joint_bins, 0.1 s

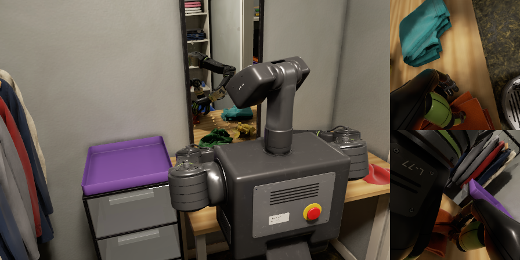R joints 70 41 -85 77 137 -58 -84, 487 -92 871, -4 37 -93, -11 92 37, 3, tips 16 41 123, 21 58 125, 4 59 125, -12 53 122, -27 55 109. L joints 72 -6 -90 81 66 -75 24, 370 -158 836, -16 33 -93, -41 83 37, 40, tips 15 -19 125, 21 -75 125, 4 -74 125, -13 -75 122, -27 -77 110. Torso joints 404. Base. Camera -564 313 1580, 90 -18 -40, -22 -97 -6

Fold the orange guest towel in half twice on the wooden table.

128 128 128 127 128 128 128 0 128 128 128 128 128 128 128 128 128 128 128 128 128 128 128 127 128 126 127 127 130 128 107 128 128 128 128 128 128 128 128 128 128 128 128 128 128 128 128 128 128 128
